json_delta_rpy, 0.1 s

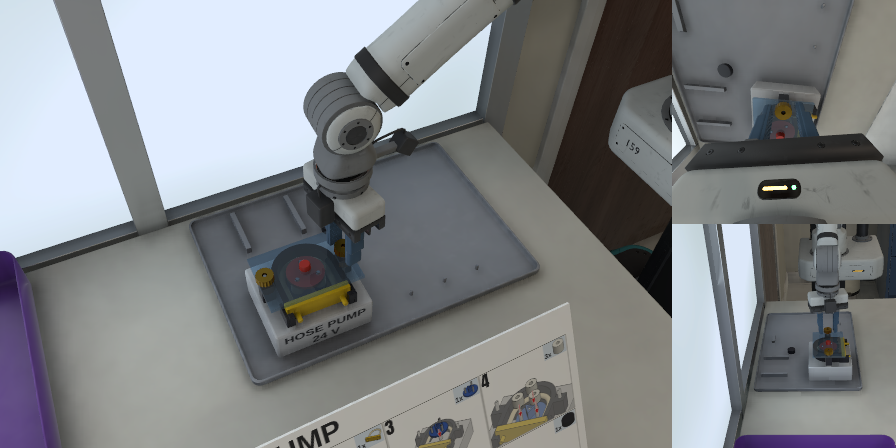R 691 -23 107, 0 0 -100, -18 98 0, 33. Camera 926 492 794, -26 -60 -75, -91 41 -1

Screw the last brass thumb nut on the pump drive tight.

{"arm": {"position": {"x": 0.2, "y": 0.3, "z": 0.0}, "rotation": {"roll": 0.0, "pitch": 0.0, "yaw": 9.8}}}
